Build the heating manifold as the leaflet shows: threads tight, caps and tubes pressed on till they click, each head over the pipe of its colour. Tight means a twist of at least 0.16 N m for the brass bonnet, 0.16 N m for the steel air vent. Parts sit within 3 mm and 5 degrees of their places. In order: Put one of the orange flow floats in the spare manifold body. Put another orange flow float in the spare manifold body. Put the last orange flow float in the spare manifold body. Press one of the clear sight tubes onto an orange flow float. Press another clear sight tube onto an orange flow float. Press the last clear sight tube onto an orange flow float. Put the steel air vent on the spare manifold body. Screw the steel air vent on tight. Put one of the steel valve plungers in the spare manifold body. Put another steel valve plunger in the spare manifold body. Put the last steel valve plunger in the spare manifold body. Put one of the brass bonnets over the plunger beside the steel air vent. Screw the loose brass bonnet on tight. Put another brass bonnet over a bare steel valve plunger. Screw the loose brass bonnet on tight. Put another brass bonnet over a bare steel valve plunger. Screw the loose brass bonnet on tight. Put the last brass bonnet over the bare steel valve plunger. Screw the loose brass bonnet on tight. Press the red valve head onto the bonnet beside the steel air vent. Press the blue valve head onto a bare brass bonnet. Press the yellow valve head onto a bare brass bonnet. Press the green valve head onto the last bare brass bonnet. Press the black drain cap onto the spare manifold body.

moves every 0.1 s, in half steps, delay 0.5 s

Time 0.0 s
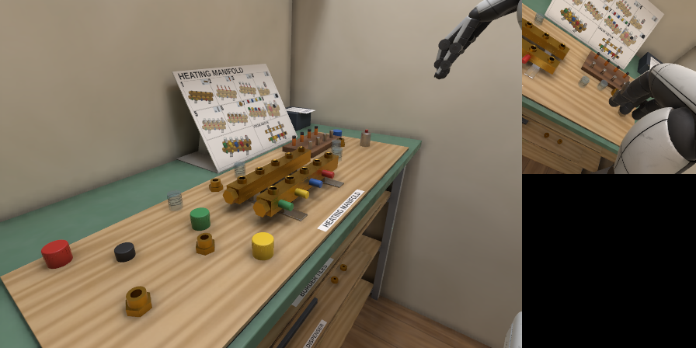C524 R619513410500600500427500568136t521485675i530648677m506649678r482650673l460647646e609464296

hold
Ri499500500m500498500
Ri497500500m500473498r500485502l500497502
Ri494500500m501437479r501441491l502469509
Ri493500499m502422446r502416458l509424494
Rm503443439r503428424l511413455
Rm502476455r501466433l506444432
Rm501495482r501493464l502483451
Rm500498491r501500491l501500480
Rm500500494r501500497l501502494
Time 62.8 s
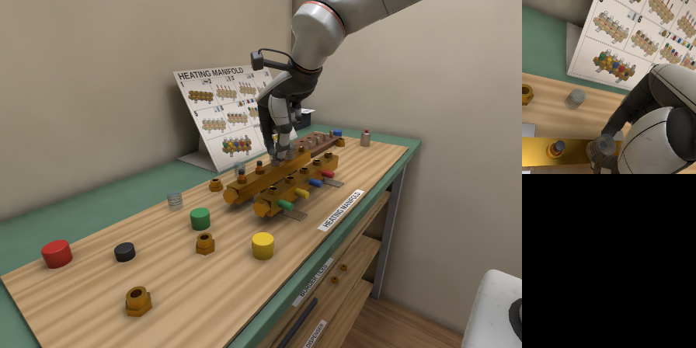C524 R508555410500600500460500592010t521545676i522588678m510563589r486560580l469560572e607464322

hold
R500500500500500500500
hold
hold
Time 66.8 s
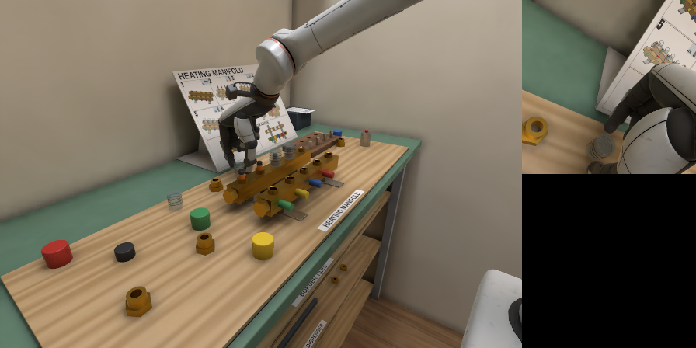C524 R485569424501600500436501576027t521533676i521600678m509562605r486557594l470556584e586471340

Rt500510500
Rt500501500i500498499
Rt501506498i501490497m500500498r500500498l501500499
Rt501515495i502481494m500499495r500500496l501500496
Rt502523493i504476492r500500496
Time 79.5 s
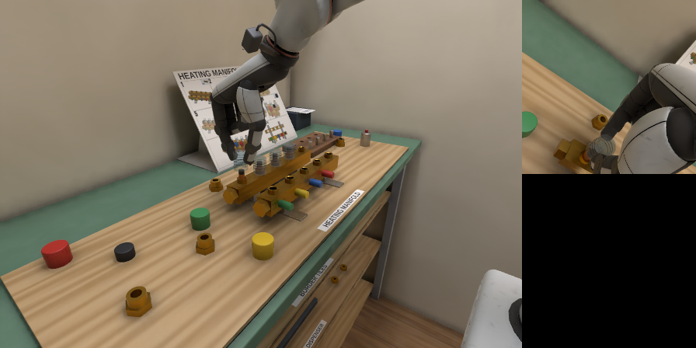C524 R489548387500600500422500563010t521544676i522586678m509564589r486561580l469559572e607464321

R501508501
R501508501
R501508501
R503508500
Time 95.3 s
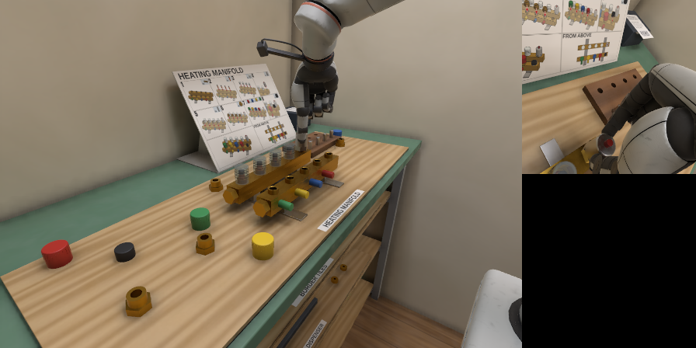C524 R527551433498600500521500598013t522543676i522589678m509564589r486561579l469559572e600466330

R500500500497576497500
R500500500497572497500t501519495
R501500499497564500500
R501500499497548500500
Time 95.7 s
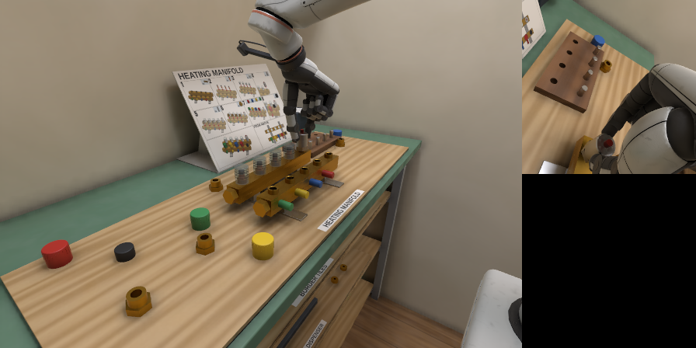C524 R527551433499600501579500562013t522543676i522589678m509564588r486561579l469559572e584472342

R499500499497524500500
hold
hold
R501500499500506500500t502516496i503482495
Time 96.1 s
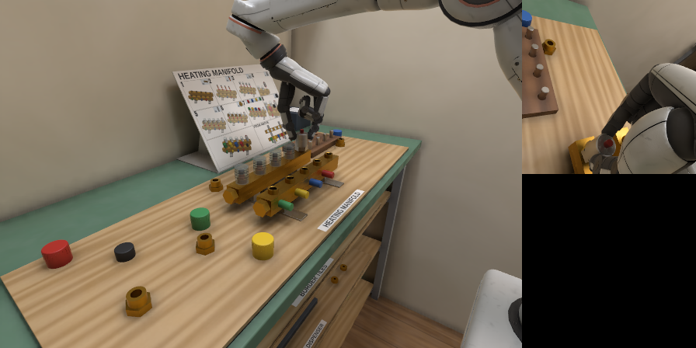C524 R527551433500600501600499507013t522543676i522589678m509564588r486561579l469559572e571484355

R503500497500510500500t500507498i501493498
R501502499t500499500i500501500
R501502499499492501500
R501500499500470500500t500498500i499502500
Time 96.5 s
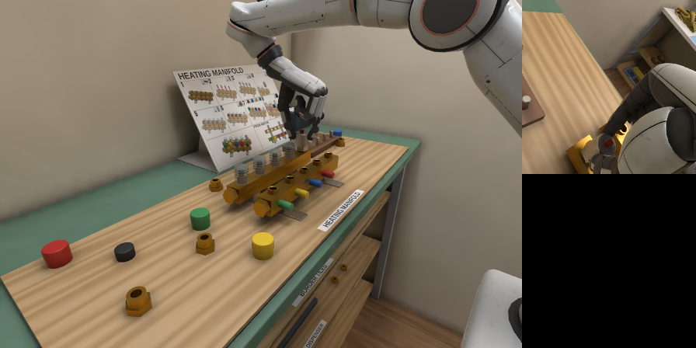C524 R527551433500600500599500486012t521543676i522589678m509564588r486561579l469559572e568490361

R501498499500448500500t500498500i500502500
R501498499500434500500t500496500i500505500m500500501r500500501l500500501
R501496499501426501500t500494500i500505500m500500503r500499502l500500504
R501496499501420501500t500497500m500498510r500497509l500499505
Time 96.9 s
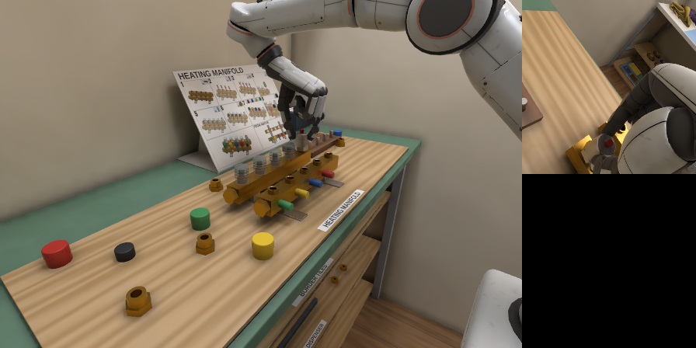C524 R527551433500600500598500481014t521542676i522590678m509564588r486561579l469559572e567491362

R500496497501412501500m500499507r500498505l501498505
R501496499503408503500m500499510r500496506l501497507
R501494499503406503500m499500507r500497505l501497505
R503494497503406503500m499500507l501498504
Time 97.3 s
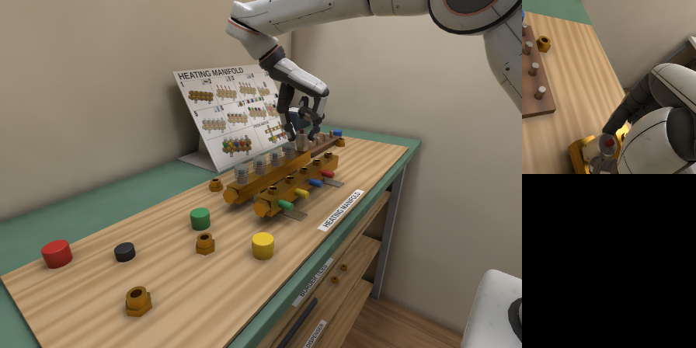C524 R527552433501600499599499516018t521539677i521594679m509564589r486561580l469559572e572483355

R503496497502404504500r500500503l501500502
R503496497502404504500m500500503r500501502l501500502
R503494497503420503500r500501502
R503494500502438504500r500501502
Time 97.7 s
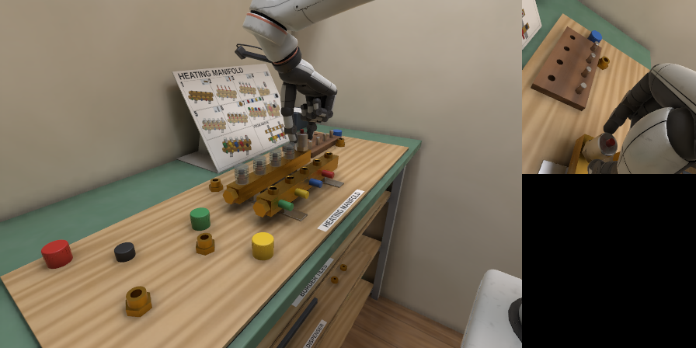C524 R527552433501600499569500572023t521536677i521598679m509562597r486558587l469557579e585471341

R503496500502446504500
R503498500502448504500
R503496500502450504500
R504496501500454503500
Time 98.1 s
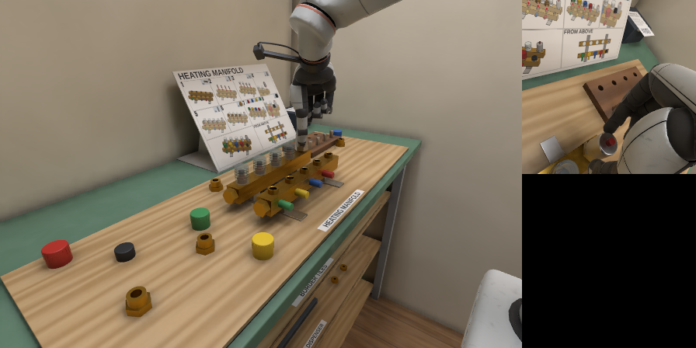C524 R527552433501600499504501600023t521536677i521598679m509562604r486556592l470556583e601465330

R503498500500456503500
R501498501500454503500
R501498501500452503500
R500498500499452501500
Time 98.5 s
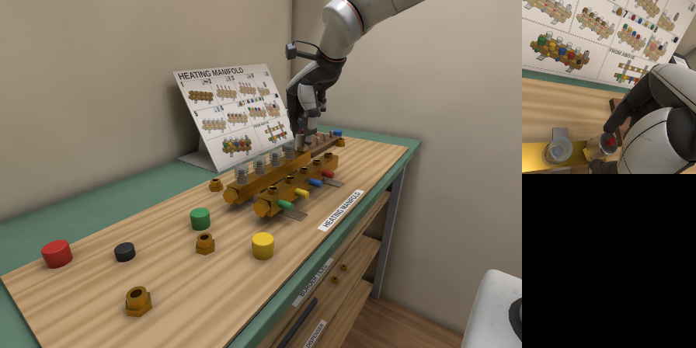C524 R527552433501600499462501592022t521536677i521598679m509561605r486557593l470555584e606464326

R500498500499450501500
R501498501499450501500
R503498500499444501500
R501500499499436501500
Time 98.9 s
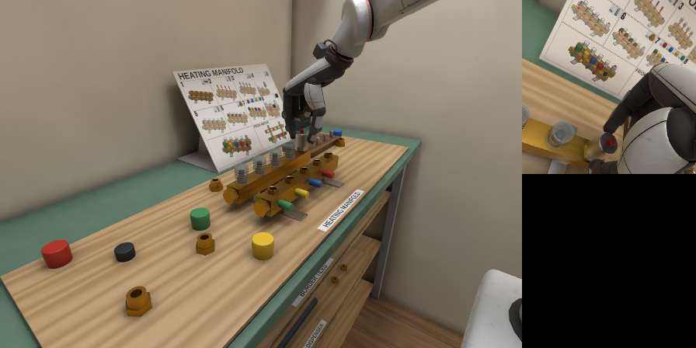C524 R527552433501600500432500573022t521536677i521598679m509561605r486557593l470555584e607464327

R501500499499432501500
R501500499496424502500
R501498501497416500500
R501500501497414500500
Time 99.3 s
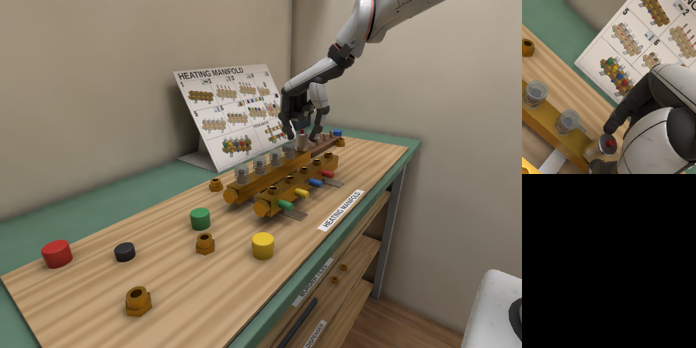C524 R527551433501600501410500543022t521536677i521598679m509561605r486557593l470555584e605466334

R501500499496414499500
R500500500496418499500
R500500500497434497500
R500500500496452496500t500504500i500493499
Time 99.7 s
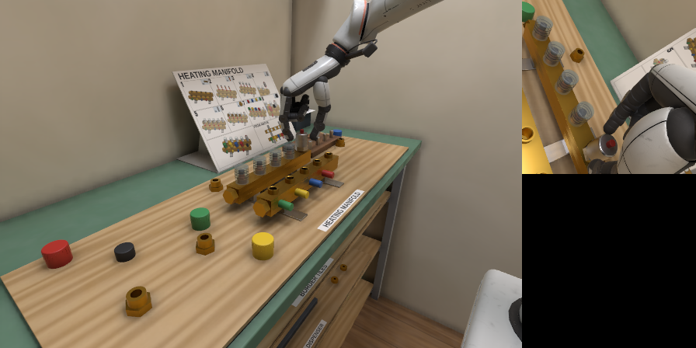C524 R527551433500600501400500493022t521536677i521598679m509561605r486557593l470555584e600470347

R500500500496472496500t500510500i500488499
R500500500497486497500t500502500i500496499
R501500499499492499500t501506498i501493498m500500498r500501498l500500498
R503500497499506499500t501512496i502487496m500499495r500500496l500500496
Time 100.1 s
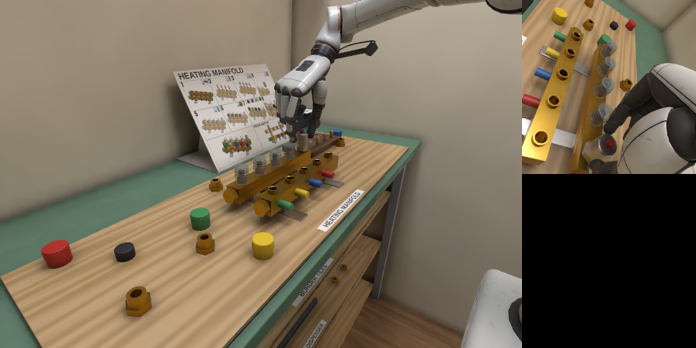C524 R527551433498600501425500434022t521536677i521598679m509561605r486557593l470555584e592480364

R503498497499532499500t502518495i503482495m500499495r500500496l501501496
R503496497500556500500m500500495r500500496l501501496
R501496499503574500500t503518495i502483495m500500495r500500496l501501496
R503496500501586501500r500500496
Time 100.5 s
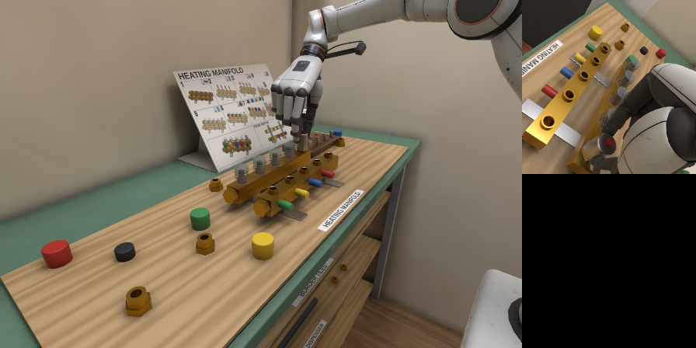C524 R527551433499600500443500418014t521541677i521592678m509562605r486557593l470555584e587486371

R504496498503592503500m500500496r500501496l500501497
R504496498503592503500m500500496r499501496l500501497
R503496497504582501500
R503496497504576501500m500500496r499501497l500501497
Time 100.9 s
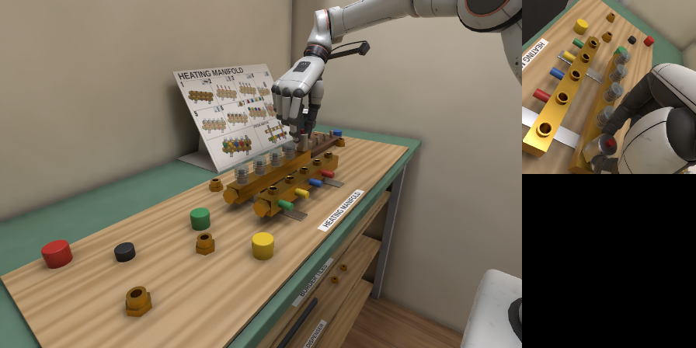C524 R527552433501600499428500431012t520542676i523589677m509561600r486557589l470556580e590482367

R503496497504572501500
R503496497504564501500t504517496m500501497r500502498l500501498
R503496497506554500500
R503496497504548498500m500502498r500502498l500501499
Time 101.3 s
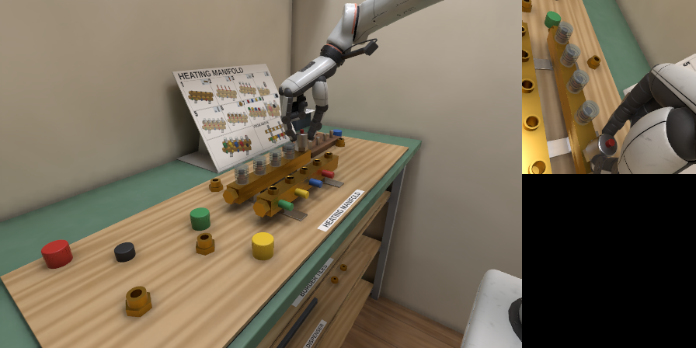C524 R526552433501600498400501490012t520543676i522590677m509561595r486558584l470557576e599471350

R503496497503548500500
R503496497503548500500
R501496496503546500500
R501496496501546499500
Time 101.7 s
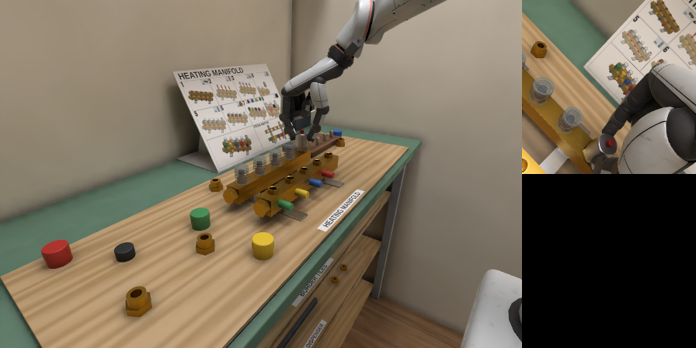C524 R526552433500600498409501543012t520543676i522590677m509562591r486559581l469559573e604466335

R500496497501546499500
R500496497501546499500
R500496497501550499500
R500498497501554499500
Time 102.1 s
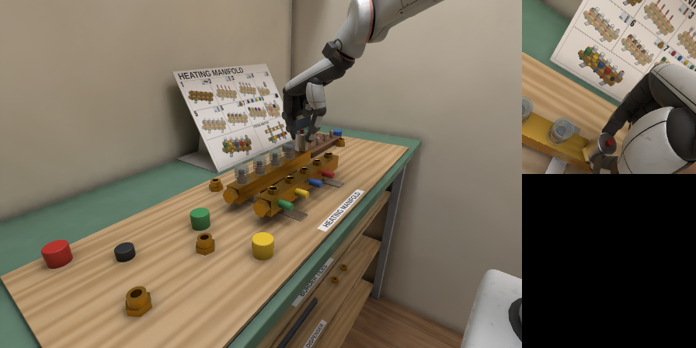C524 R527552433499600499430500572012t522543676i522590678m509564589r486560579l469560572e607465328

R500496497501554499500t501516495i503482494r500501500
R501496499501562499500
R501498499500580497500
R501496499500592497500
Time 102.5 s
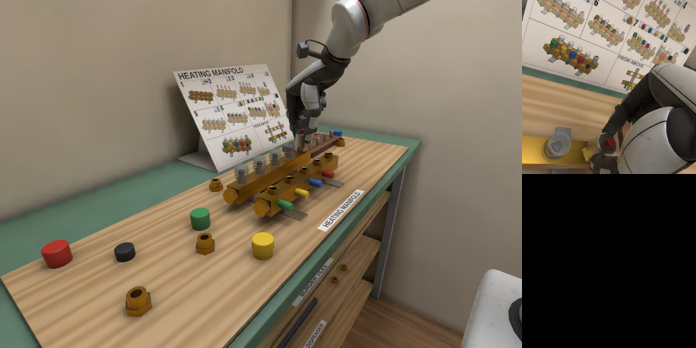C524 R527552433499600499459500591012t522543676i522590678m509564589r486560579l469560572e607464326

R500496500500596497500
R500496500500594497500
R501496499498588496500
R501496499497588497500
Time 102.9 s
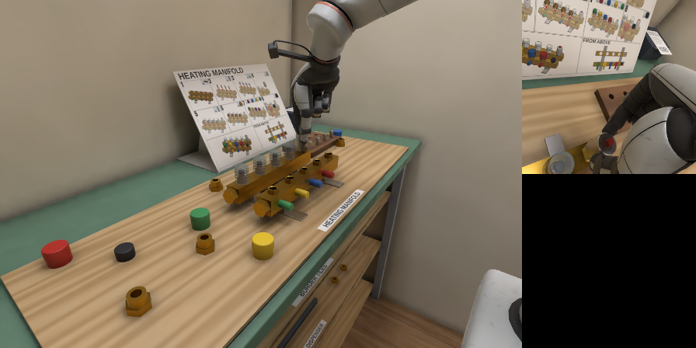C524 R527552433498600500501500600012t522543676i522590677m509564589r486561580l469560572e603465328

R501496499499586499500
R501496499499582499500
R501496499499574499500
R503496500499564499500
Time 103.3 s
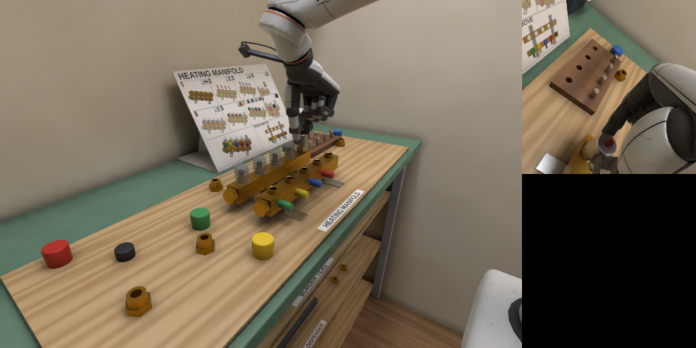C524 R527552433499600501565500576013t522543676i522590677m509564589r486561580l469560572e588470339

R503496500497548500500
R500496500497524500500
hold
hold
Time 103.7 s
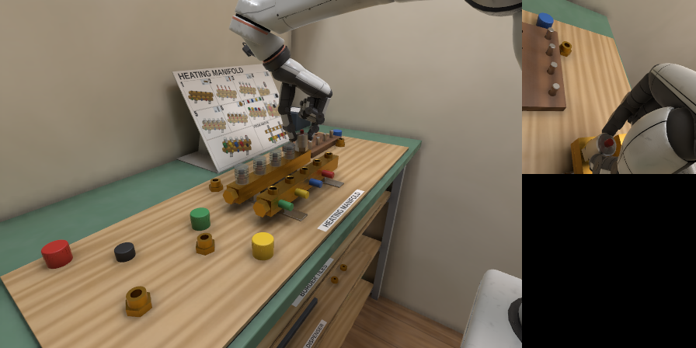C524 R527552433500600501598500521013t522543676i522590677m509564589r486561580l469560572e574481352

R503496497500506500500t501515496i502484495
R501496499500512500500t500507498i501493498
R503496500500504500500t499500500i500501500
R504498498499492501500t500499500i500501500
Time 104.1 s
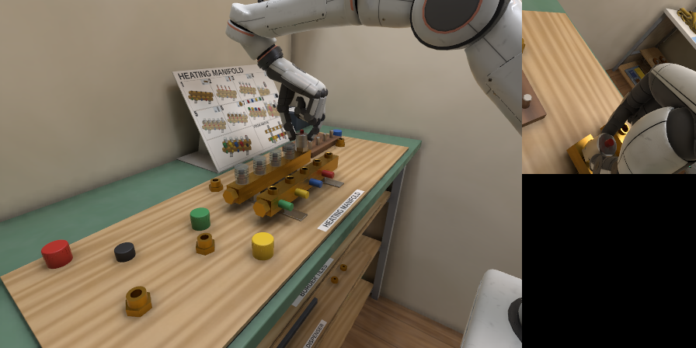C524 R527552433500600501599500486013t521543676i522590677m509564589r486561580l469560572e568489361

R504498498500470500500t500498500i500501500
R503500500500448500500t500498500i500502500
R500498497500434500500t500498500i500503500
R500496497501426501500i500501500
